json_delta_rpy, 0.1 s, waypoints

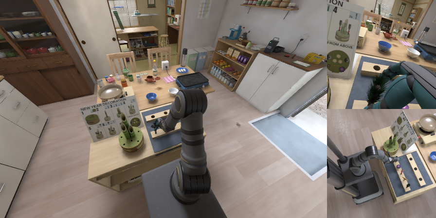R 478 13 147, 20 41 -89, 90 -43 0, 62, tips 12 2 105, 18 77 105, 4 77 106. Base. Camera 14 130 847, 63 -25 -73, -36 -93 0

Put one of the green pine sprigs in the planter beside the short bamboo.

{"arm": {"position": {"x": 0.8, "y": 1.7, "z": -2.5}, "rotation": {"roll": -0.1, "pitch": -0.1, "yaw": 0.0}, "thumb": {"thumb_x": 0.1, "thumb_y": -0.1, "thumb_z": 0.0}, "index": {"index_x": 0.0, "index_y": 0.2, "index_z": 0.0}, "middle": {"middle_x": 0.0, "middle_y": 0.2, "middle_z": 0.0}}, "base": {"forward": 0.6, "left": -0.4, "turn_left": 0.0}}
